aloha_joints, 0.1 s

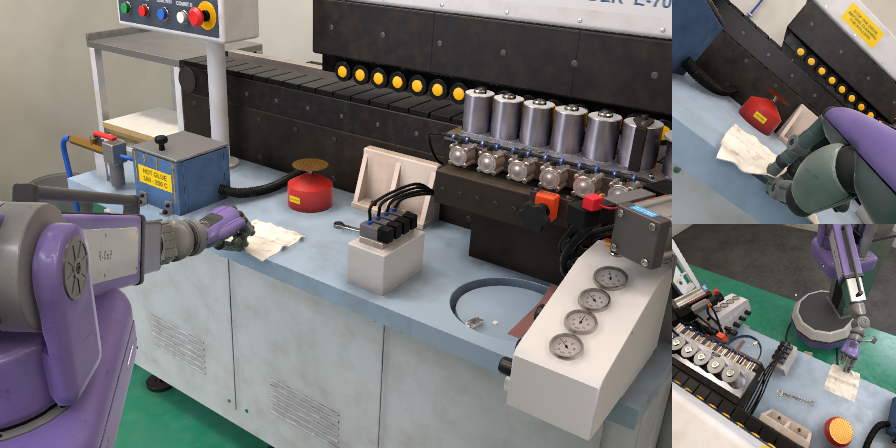R joints -82 66 100 -101 -35 113, 261 693 52, 44 47 -77, 53 56 64, 0, tips 15 40 124, 25 52 120, 7 52 125, -9 31 78, -19 32 70. Torso joints 491. Camera 297 -590 669, 11 90 -41, 99 -11 2
[-1.426, 1.155, 0.100, -1.771, -0.603, 1.975, 0.00, 0.015, 0.040, 0.124, 0.025, 0.052, 0.120, 0.007, 0.052, 0.125, -0.009, 0.031, 0.078, -0.019, 0.032, 0.070, 0.491]

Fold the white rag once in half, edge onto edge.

[-1.407, 1.222, 0.100, -1.465, -0.553, 1.676, 0.00, 0.016, 0.052, 0.119, 0.023, 0.049, 0.119, 0.006, 0.043, 0.121, -0.009, 0.030, 0.076, -0.018, 0.032, 0.069, 0.491]
